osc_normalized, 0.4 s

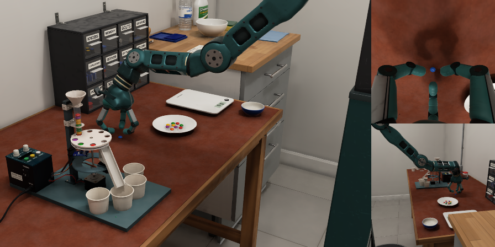R 614 118 21, 0 0 -100, -58 -81 0, 33, tips 0 -25 136, 22 12 136, -22 12 136. Camera -232 1197 671, 44 -79 -41, -87 -49 2

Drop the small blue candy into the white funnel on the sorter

[-0.041, 0.013, -0.140, 0.000, 0.000, 0.014, 0.54, 0.000, 0.000, 0.000, 0.000, 0.000, 0.000, 0.000, 0.000, 0.000]
